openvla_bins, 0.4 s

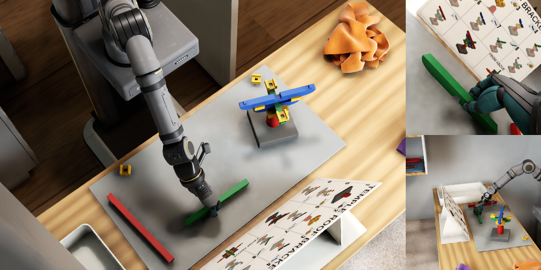R 19 192 1466, 4 45 89, 59 71 -38, 10, tips 13 30 106, 19 52 106, 3 52 108. Camera 2268, -3 -45 -89

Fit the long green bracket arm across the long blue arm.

147 94 90 127 114 100 0 128 128 128 128 128 128 128 128 128
